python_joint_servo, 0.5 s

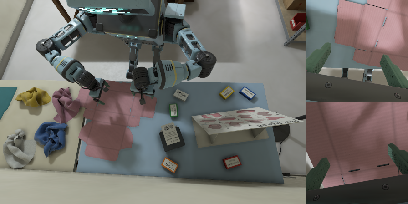R joints 127 35 -91 104 96 -83 -23, 506 -116 73, -1 14 -99, 100 2 -1, 110. L joints 136 37 -85 102 104 -96 68, 505 147 174, 0 -7 -100, 2 -100 7, 93. Torso joints 307. Base. Camera 809 312 980, -32 -12 -94, -20 98 -6
right.servo_j([2.213, 0.617, -1.588, 1.816, 1.682, -1.450, -0.396])
right.gripper.move(0.110)
left.servo_j([2.366, 0.640, -1.483, 1.775, 1.813, -1.679, 1.186])
left.gripper.move(0.093)
torso.move(0.307)
base.move(0.000, 0.000, 0.000)

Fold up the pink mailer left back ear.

right.servo_j([2.104, 0.544, -1.616, 1.610, 1.595, -1.380, -0.532])
left.servo_j([2.288, 0.571, -1.513, 1.589, 1.720, -1.637, 1.053])
left.gripper.move(0.078)
